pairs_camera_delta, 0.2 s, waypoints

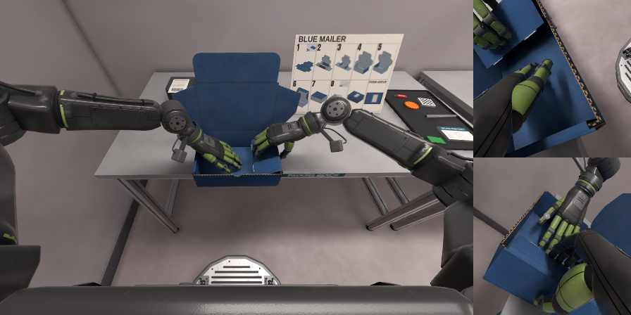R 105 -4 562, -25 60 76, -97 -14 -21, 60, tips 15 9 124, 21 84 125, 4 84 125, -13 85 121, -27 87 110. L -92 36 586, -22 61 76, -97 -4 -24, 30, tips 55 -104 74, 27 -144 97, 4 -154 101, -17 -145 98, -40 -122 85. Base. Head 0 52. Camera 1317, 0 -61 -79

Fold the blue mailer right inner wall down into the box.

R: position x=+0 y=+3 z=+3 rotation rx=-0.1 ry=+0.4 rz=-0.3 grip=-1 thumb thumb_x=+0 thumb_y=+0 thumb_z=+0 index index_x=+0 index_y=+0 index_z=+0 middle middle_x=+0 middle_y=-1 middle_z=+0 ring ring_x=+0 ring_y=+0 ring_z=+0 little little_x=+0 little_y=+0 little_z=+0 | L: position x=-4 y=+7 z=+4 rotation rx=-1.1 ry=-2.4 rz=+2.2 grip=-15 index index_x=+0 index_y=+1 index_z=+0 middle middle_x=+1 middle_y=+14 middle_z=+14 ring ring_x=+0 ring_y=+0 ring_z=+0
